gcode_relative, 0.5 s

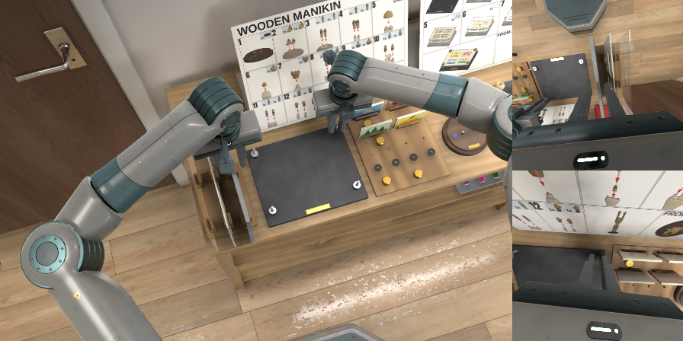R 717 -155 43, 0 0 -100, -8 -100 0, 17. L 621 125 234, 0 0 -100, -1 100 0, 32. Base. Camera 218 136 1233, 35 -5 -94, -28 -96 -5

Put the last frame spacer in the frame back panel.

T1 G91 G1 X0.3 Y0.6 Z-10.9 A0.0 B0.0 C0.0 S0.0
